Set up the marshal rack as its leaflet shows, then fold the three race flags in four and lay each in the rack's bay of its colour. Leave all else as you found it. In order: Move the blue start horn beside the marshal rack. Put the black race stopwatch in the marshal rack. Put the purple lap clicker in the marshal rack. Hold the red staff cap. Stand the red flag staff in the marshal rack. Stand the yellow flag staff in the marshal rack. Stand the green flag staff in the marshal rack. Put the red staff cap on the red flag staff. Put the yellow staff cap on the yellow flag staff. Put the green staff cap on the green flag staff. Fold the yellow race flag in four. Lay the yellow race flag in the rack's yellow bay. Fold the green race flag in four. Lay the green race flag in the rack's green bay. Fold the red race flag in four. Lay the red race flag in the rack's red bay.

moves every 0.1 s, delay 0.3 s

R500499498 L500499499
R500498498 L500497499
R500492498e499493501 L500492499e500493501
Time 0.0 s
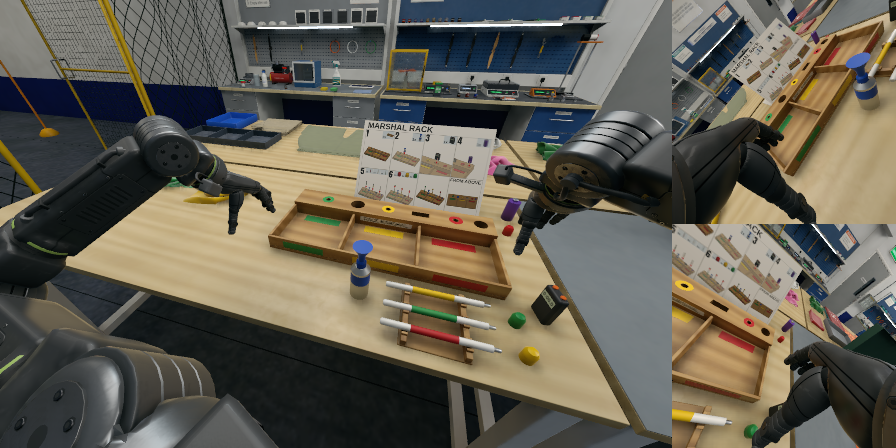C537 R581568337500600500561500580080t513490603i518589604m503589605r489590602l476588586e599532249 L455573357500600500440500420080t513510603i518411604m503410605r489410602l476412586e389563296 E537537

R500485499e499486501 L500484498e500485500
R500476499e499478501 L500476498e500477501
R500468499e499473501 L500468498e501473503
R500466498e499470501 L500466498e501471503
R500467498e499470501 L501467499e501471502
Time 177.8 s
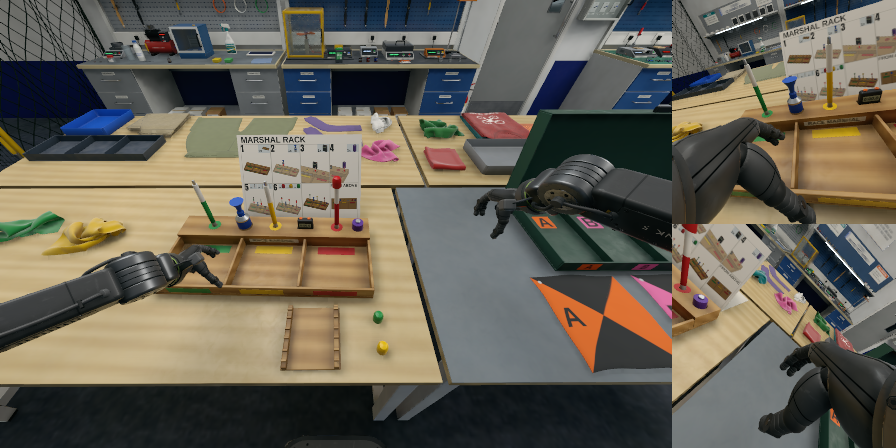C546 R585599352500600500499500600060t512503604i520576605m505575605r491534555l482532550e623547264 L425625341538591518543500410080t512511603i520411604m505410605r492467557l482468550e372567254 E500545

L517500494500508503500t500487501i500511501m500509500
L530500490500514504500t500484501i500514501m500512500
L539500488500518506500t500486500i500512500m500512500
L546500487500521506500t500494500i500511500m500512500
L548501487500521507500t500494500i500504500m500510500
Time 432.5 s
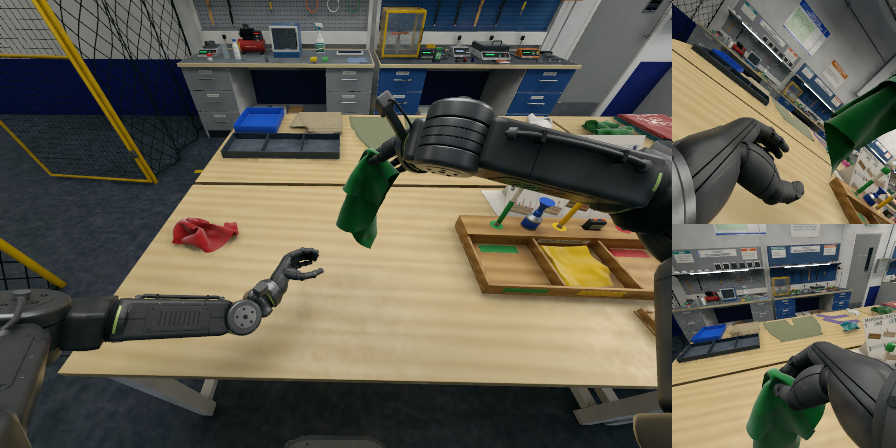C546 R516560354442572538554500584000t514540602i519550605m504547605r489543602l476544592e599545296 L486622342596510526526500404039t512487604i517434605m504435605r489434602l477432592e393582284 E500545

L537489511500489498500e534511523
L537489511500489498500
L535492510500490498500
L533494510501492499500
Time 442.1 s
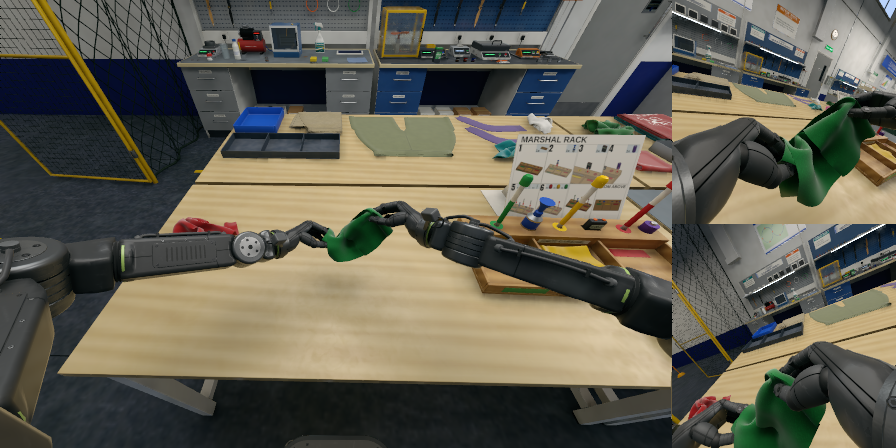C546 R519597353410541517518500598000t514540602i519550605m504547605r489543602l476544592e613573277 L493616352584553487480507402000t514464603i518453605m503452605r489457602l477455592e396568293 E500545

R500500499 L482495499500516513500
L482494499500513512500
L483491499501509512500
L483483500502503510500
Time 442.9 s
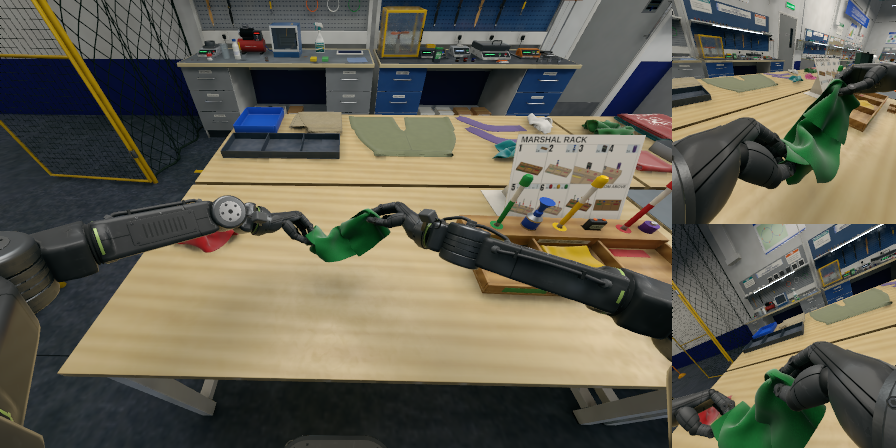C546 R518597353410541517519500598000t514540602i519550605m504547605r489543602l476544592e612573277 L481611352562573470456500410000t514464603i518453605m503452604r489457602l477455592e393561292 E500545

L489436501503490507500
L493439501502490505500
L497444501501490502500
L500448500500490499500e500472493
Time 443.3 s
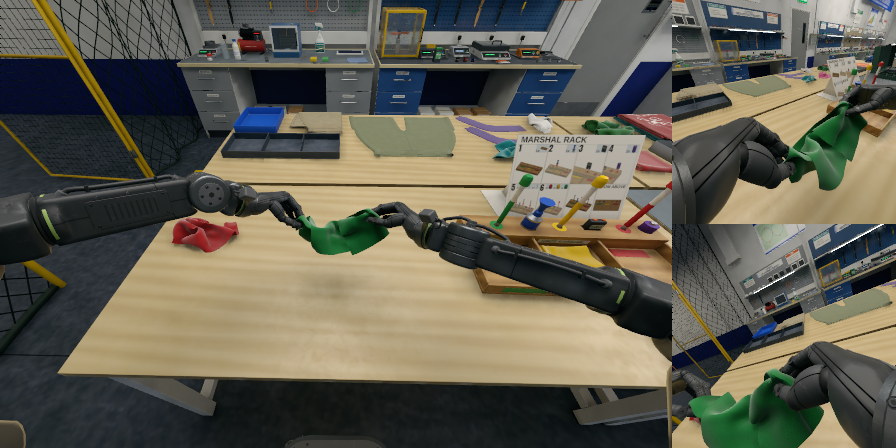C546 R518597353410541517519500598000t514540602i519550605m504547605r489543602l476544592e612573277 L476594353558578479467499406000t514463603i518453605m503453604r489457602l477455592e389547288 E500545

L503450499500490497500
L508452498500491495500
L512454498499491495500
L518455499499491494500
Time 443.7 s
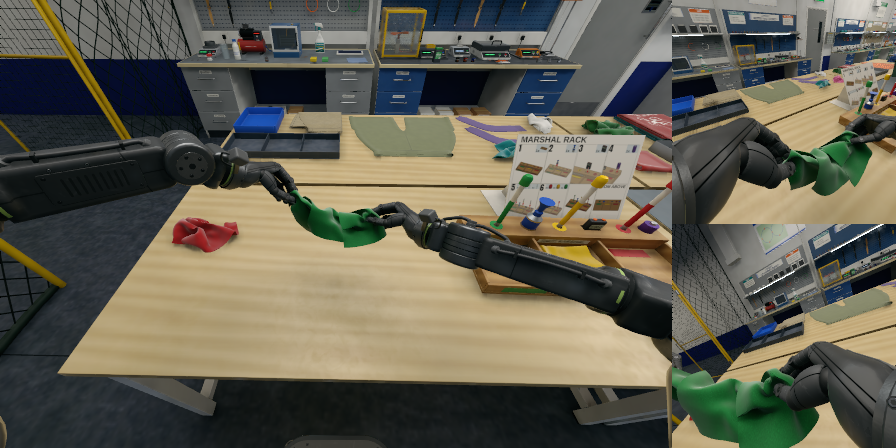C546 R518597353410541517519500598000t514540602i519550605m504547605r489543602l476544592e612573277 L475577354560579486478500403000t514463603i518453605m503453604r489457602l477455592e388537285 E500545

L521454500499491494500e513474503
L525455500500491494500e516473505
L527457500500491494500
L525464499500492495500
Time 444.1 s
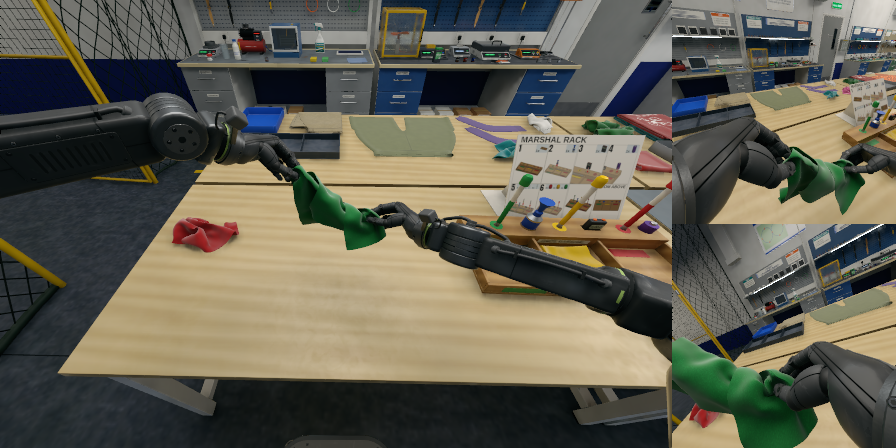C546 R518597353410541517519500598000t514540602i519550605m504547605r489543602l476544592e612573278 L480563354565575492488500401000t514463603i518453605m503453604r489457602l477455592e390530285 E500545

L521472499500494496500
L513482499500496498500
hold
hold
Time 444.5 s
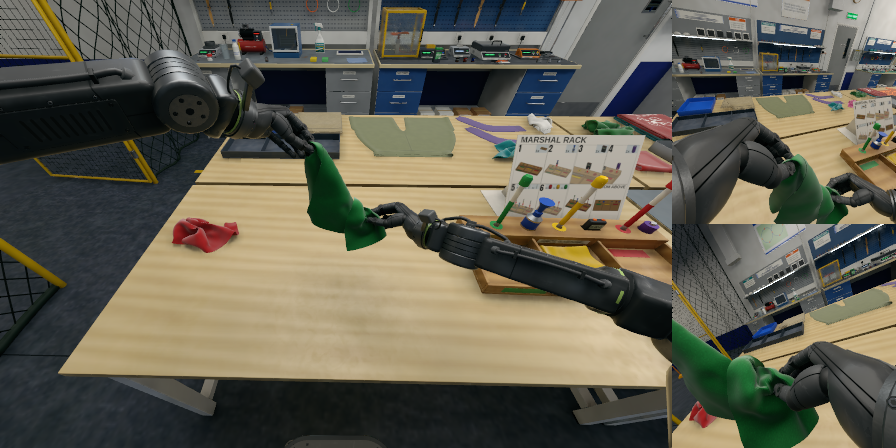C546 R518598353410541517519500598000t514540602i519550605m504547605r489543602l476544592e612574278 L488551355570572498497500400000t514463603i518453605m503453604r489457602l477455592e395523286 E500545

hold
hold
hold
hold
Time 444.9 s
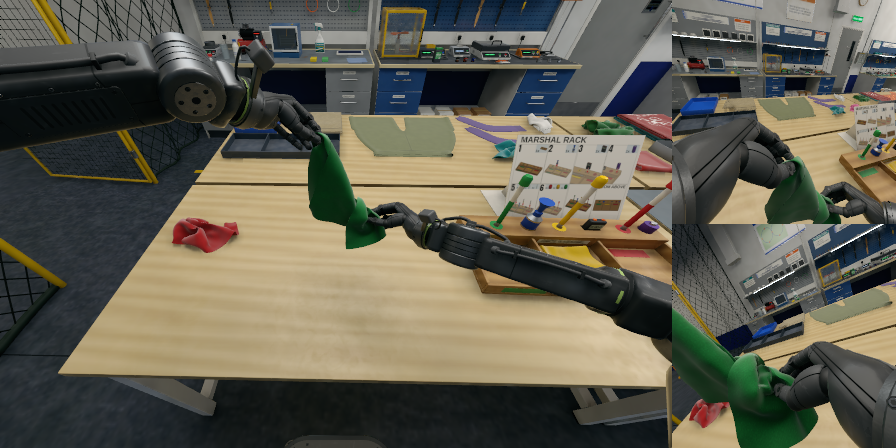C546 R518598353410541517519500598000t514540602i519550605m504547605r489543602l476544592e612573277 L490548355570571499498500400000t513463603i518453605m503453604r489457602l477455592e397522287 E500545

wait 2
Rt501511495i498489496r500501501l500501500
R499499499t500500499i498497498m500502499r500507501l499507501
R499498499t499483502i499509500m499512500r500515501l499514501
Rt499474503i500515500m500514500r500518500l500521500
Rt499474502i500516500m500513500r501513500l501516499
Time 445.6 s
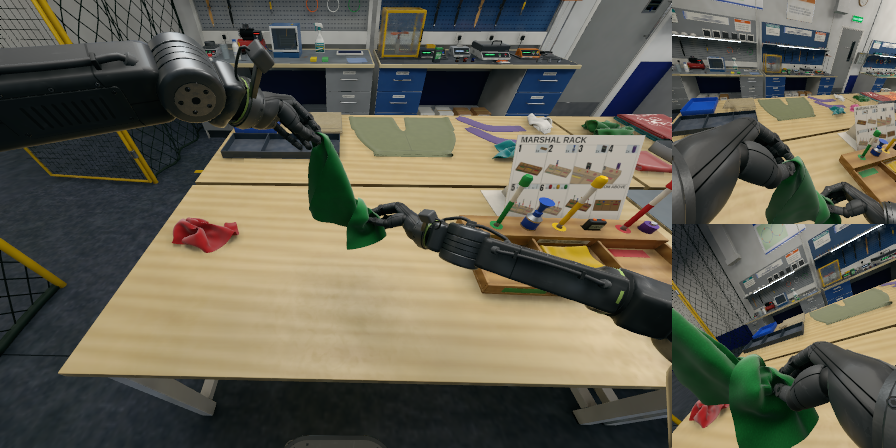C546 R518598353410541517519500598000t514540602i518550605m504547605r489543602l476545592e612573277 L490549355570571499498500400000t513463603i518453605m503453604r489457602l477455592e397522287 E500545

Rt499485501i500509500m500509500r500509499
Rr500506500l501504499
Rt500499500
Rr500502500
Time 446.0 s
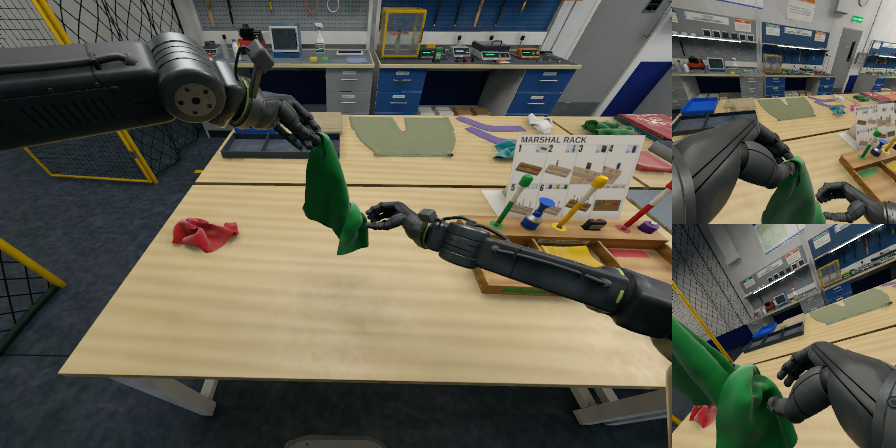C546 R518597353410541517519500598034t513516604i518564605m504562605r490561603l476565592e612573278 L490548355570571499498500400000t513463603i518453605m503453604r489457602l477455592e397522287 E500545

hold
R500499499
R501498499
R502497499
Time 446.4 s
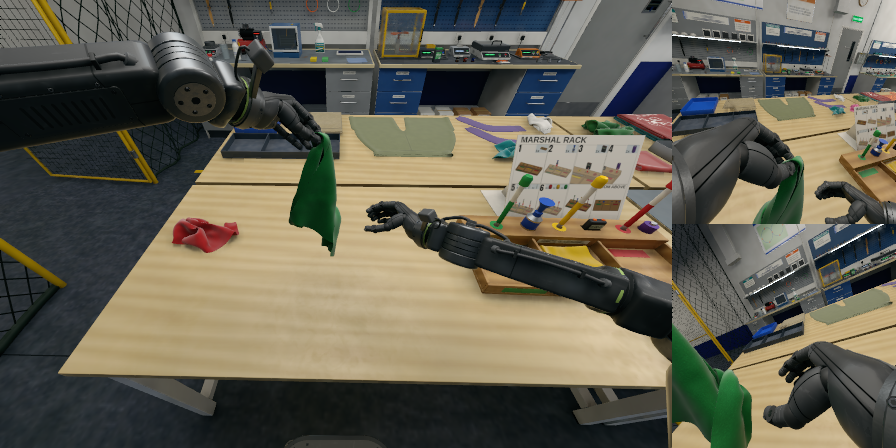C546 R518597353410541517519500598040t513513604i518566605m503565605r489566602l477568592e612573278 L490548355570571499498500400000t513463603i518453605m503453604r489457602l477455592e397522287 E500545

R504497498
R508497497
R518497494
R527498492
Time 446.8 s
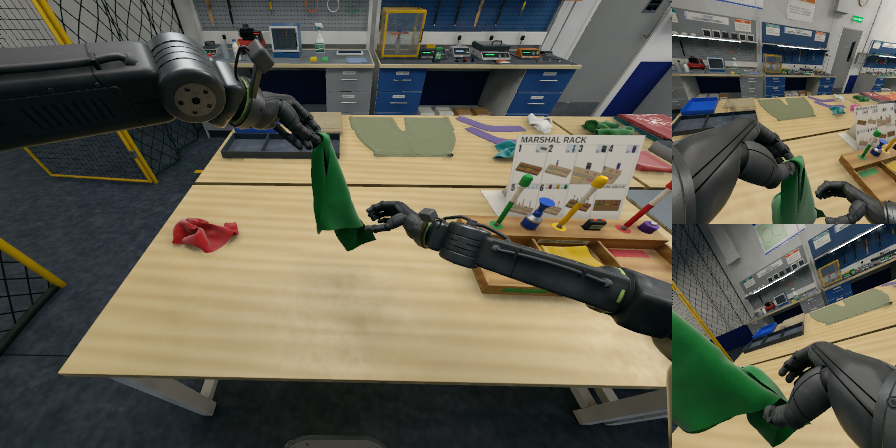C546 R519597353410541517519500598040t513513604i518566605m503565605r489566602l477568592e613573277 L490548355570571499498500400000t513463603i518453605m503453604r489457602l477455592e397522287 E500545

R531500489501500501500
R529503488501500502500
R523507488501500506500
R517513489502500509500
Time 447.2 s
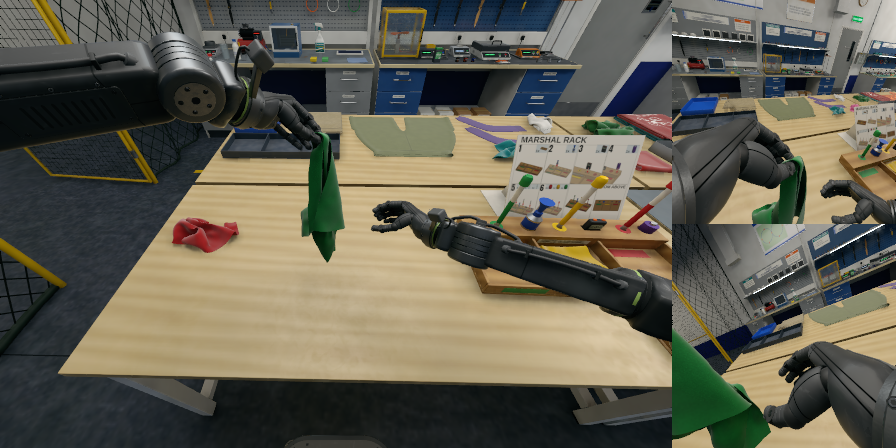C546 R524596352410541517519500598040t513513604i518566605m503565605r489566602l477568592e616570272 L490549355570571499498500400000t513463603i518453605m503453604r489457602l477455592e397522287 E500545

R513521491502500511500
R511529491502500512500
R509537492502500512500
R507540493502500511500
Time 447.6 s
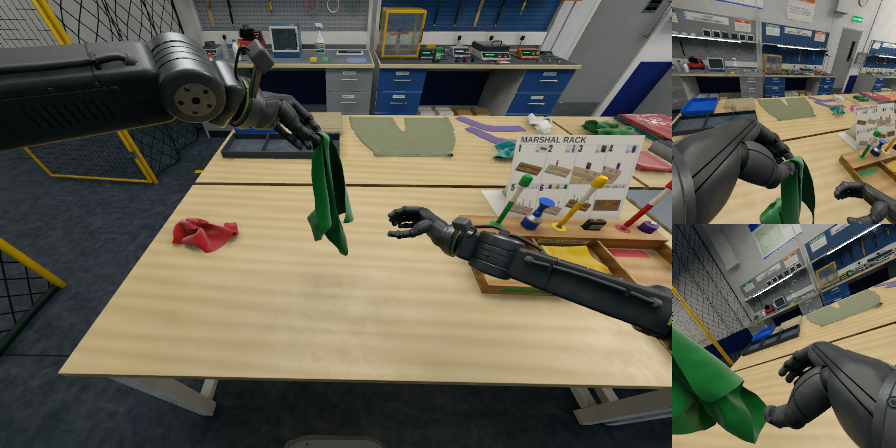C546 R532599349408535518519500598040t513513604i518566605m503565605r489566602l477568592e619574265 L490548355570571499498500400000t513463603i518453605m503453604r489457602l477455592e397522287 E500545

R504538495502500510500
R502530497502501507500
R500519498
hold
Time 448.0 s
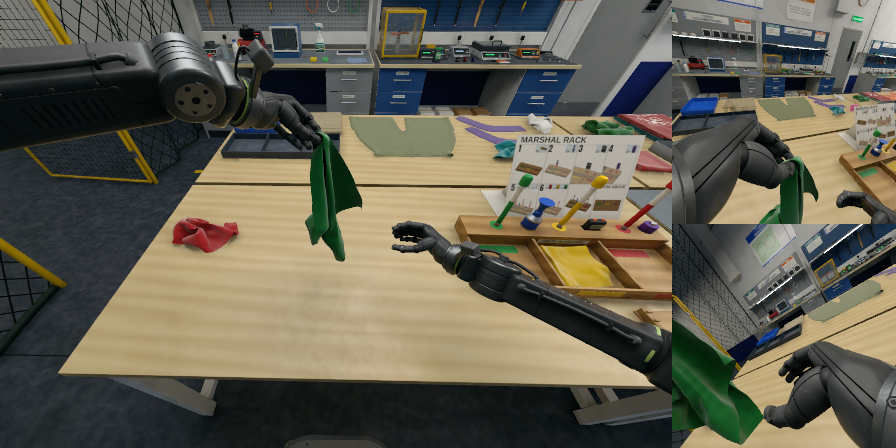C546 R534609346404523518518500598040t513513604i518566605m503565605r489566602l477568592e615588257 L490548355570571499498500400000t513463603i518453605m503453604r489457602l477455592e396522287 E500545

R500503499500500501500
R500500498
hold
hold
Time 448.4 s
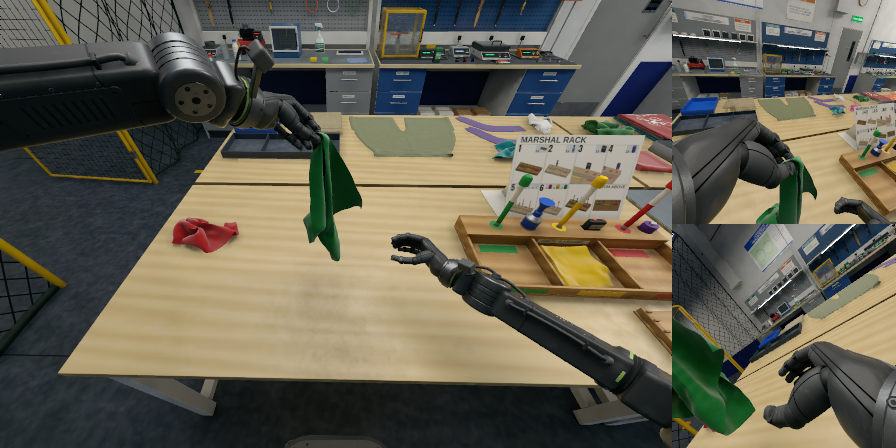C546 R535616346403518519519500598040t513513604i518566605m503565605r489566602l477568592e613594255 L490549355570571499498500400000t513463603i518453605m503453604r489457602l477455592e397522287 E500545

R499499499
hold
hold
hold
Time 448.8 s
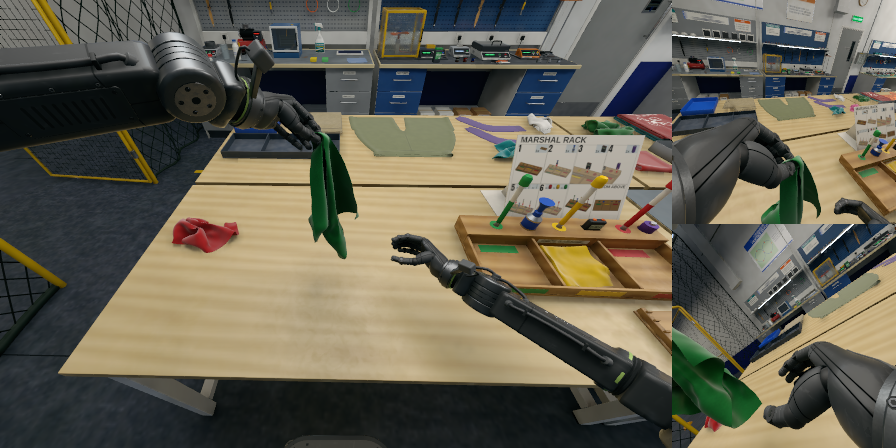C546 R535616346403517518518500598040t513513604i518566605m503565605r489566602l477568592e613594255 L490548355570571499498500400000t513463603i518453605m503453604r489457602l477455592e397522287 E500545

hold
hold
hold
hold
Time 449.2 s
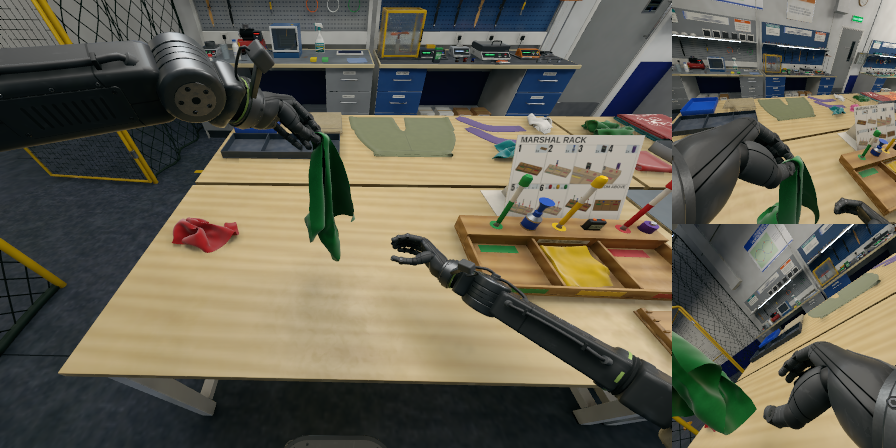C546 R535616346403517518518500598040t513513604i518566605m503565605r489566602l477568592e613594255 L490549355570571499498500400000t513463603i518453605m503453604r489457602l477455592e397522287 E500545

hold
hold
hold
hold
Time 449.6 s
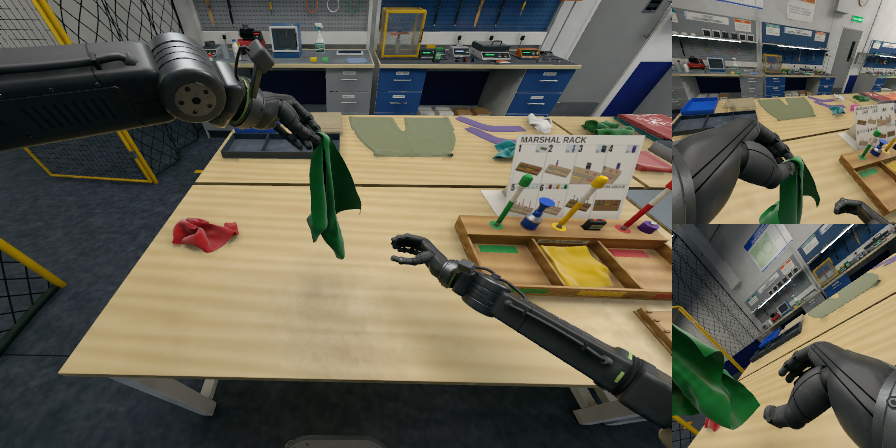C546 R535616346403517518518500598040t513513604i518566605m503565605r489566602l477568592e613594255 L490548355570571499498500400000t513463603i518453605m503453604r489457602l477455592e397522287 E500545

hold
hold
hold
hold
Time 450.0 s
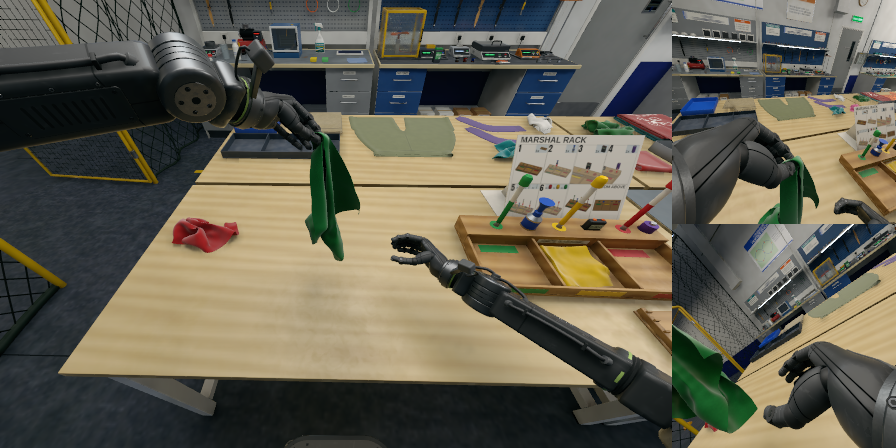C546 R535616346403517518518500598040t513513604i518566605m503565605r489566602l477568592e613594255 L490548355570571499498500400000t513463603i518453605m503453604r489457602l477455592e397522287 E500545

hold
hold
hold
hold
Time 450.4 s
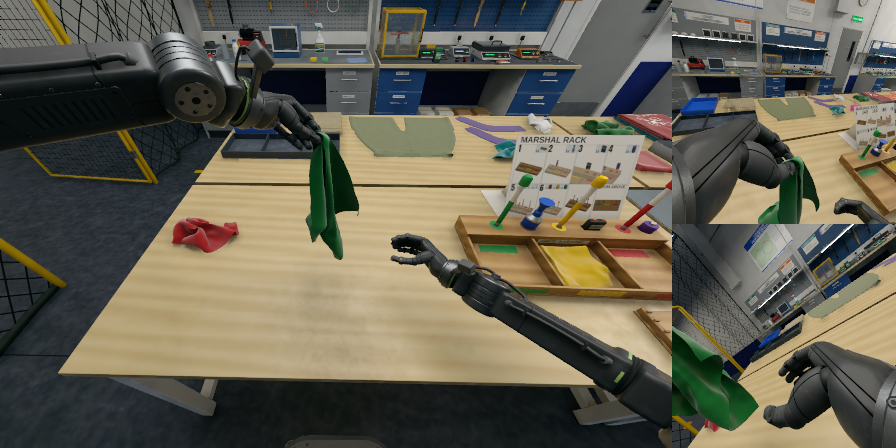C546 R535616346403517518518500598040t513513604i518566605m503565605r489566602l477568592e613594255 L490548355570571499498500400000t513463603i518453605m503453604r489457602l477455592e397522287 E500545

hold
hold
hold
hold
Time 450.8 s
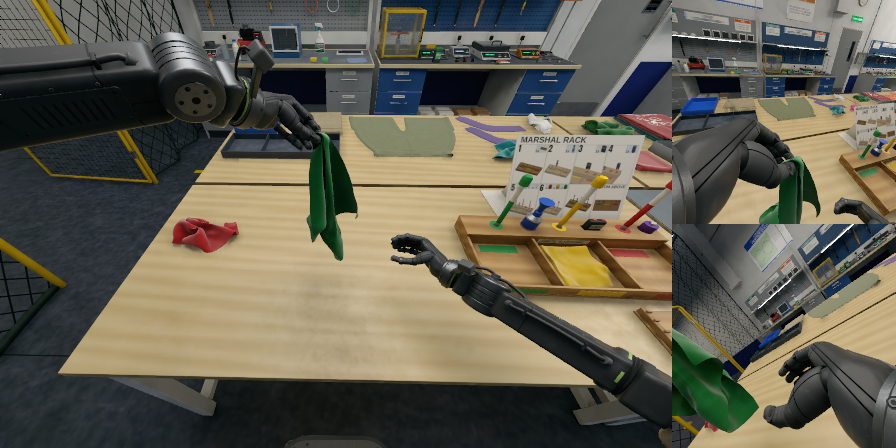C546 R535616346403517518518500598040t513513604i518566605m503565605r489566602l477568592e613594255 L490549355570571499498500400000t513463603i518453605m503453604r489457602l477455592e397522287 E500545

hold
hold
hold
hold
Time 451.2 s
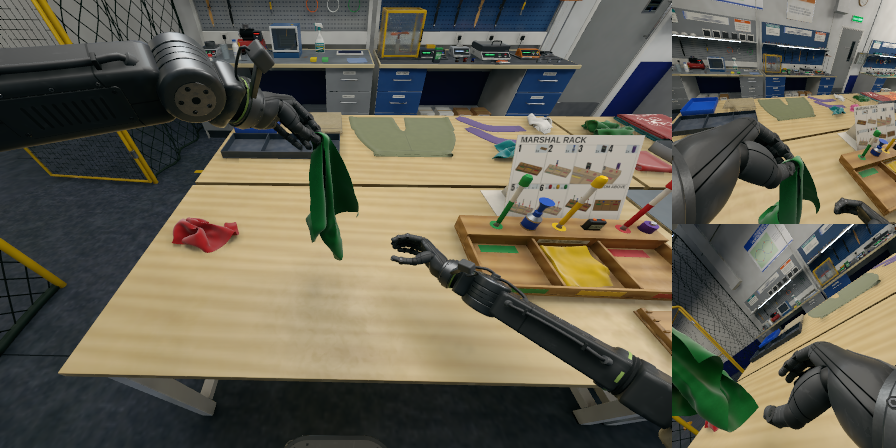C546 R535616346403517518518500598040t513513604i518566605m503565605r489566602l477568592e613594255 L490548355570571499498500400000t513463603i518453605m503453604r489457602l477455592e397522287 E500545

hold
R497495500500502500500t500501500i500499500m500499500r500499500l500499500 L500500497500498500500
R495490501500504500500 L500500496500495500500
R491483502501507501500 L500502494500491499500
R488478502501509501500 L500503493500489499500
R486475502501510501500 L500505492500487500500
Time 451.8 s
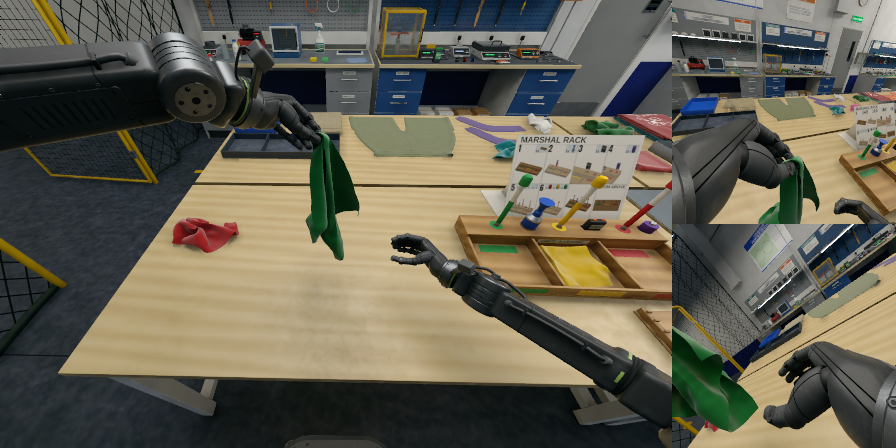C546 R534615346403517520520500598039t513514604i518565605m503565605r489565602l477567591e613594255 L490549355570571500500500400000t513463603i518453605m503453604r489457602l477455592e397521287 E500545

R486474502500511501500e491512502 L499505491500486500500
R486474503500511501500 L500505491500486500500
R486474504501511502500 L500505490500486500500e505492499
R485474504501511502500 L500505490500486500500e506491500
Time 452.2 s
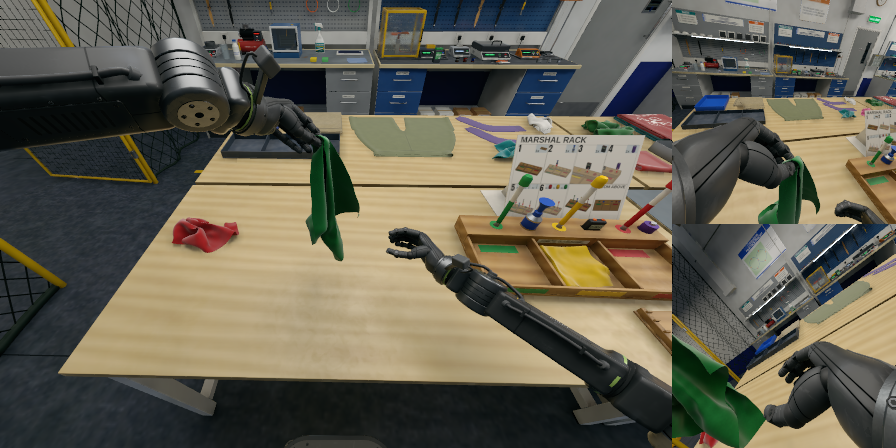C546 R531609348405516528528500596038t513514604i518565605m503564605r489565602l477567591e610598254 L490550353570571508511500401000t513463603i518453605m503453604r489457602l477455592e397519286 E500545

R485475504501510501500 L499505490500486500500e507492501
R488478503500509501500 L500506491500487500500e508494503
R491483502500507501500 L500506492500487500500e509494504
R495489501 L501507492500486500500
